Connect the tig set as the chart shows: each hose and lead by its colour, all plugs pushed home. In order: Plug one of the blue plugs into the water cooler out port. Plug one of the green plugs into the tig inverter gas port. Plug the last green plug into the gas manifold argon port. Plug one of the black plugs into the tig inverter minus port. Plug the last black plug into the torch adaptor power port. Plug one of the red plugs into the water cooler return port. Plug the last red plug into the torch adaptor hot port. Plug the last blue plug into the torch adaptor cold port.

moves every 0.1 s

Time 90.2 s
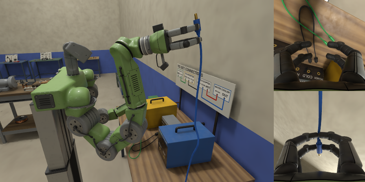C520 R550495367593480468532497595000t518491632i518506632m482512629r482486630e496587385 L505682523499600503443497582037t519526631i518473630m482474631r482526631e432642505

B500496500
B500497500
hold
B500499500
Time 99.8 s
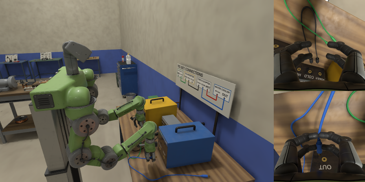C520 R521703456497600497485502599000t518491632i518506632m482512630r482486630e457656414 L505682521499600503443497582037t519526631i518473630m482474631r482526631e433642503

R518514510501501499500
R518509507
R514505504
R508502502
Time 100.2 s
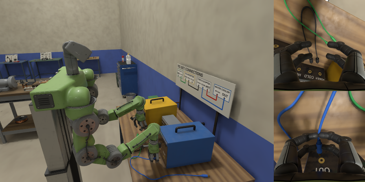C520 R528708459496600498486502599000t518491632i518505632m482512630r482486630e463657418 L505683521499600503443497582037t519526631i518473630m482474631r482526631e433642503

R504501500
hold
hold
hold
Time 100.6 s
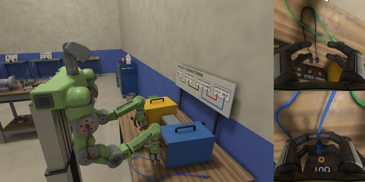C520 R529708459497600498486502599000t518491632i518505631m482512630r482486630e464657418 L505682521499600503443497582037t519526631i518473630m482474631r482526631e433642503

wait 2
R500499499
hold
R500499499
R500500499
hold
